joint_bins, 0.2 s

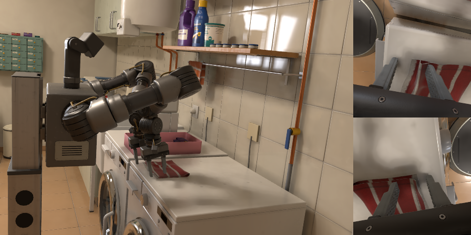R joints 116 8 -115 134 -64 -5 122, 400 -101 876, 21 0 -98, -98 -1 -21, 50. L joints 114 6 -113 134 -65 -4 124, 387 86 868, 18 0 -98, 98 0 18, 52. Torso joints 635. Base. Camera -46 -1429 1375, 35 92 -18, 94 -34 8

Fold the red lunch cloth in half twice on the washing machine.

129 128 128 130 128 128 130 116 132 128 131 132 128 131 133 116 128 128 128 128
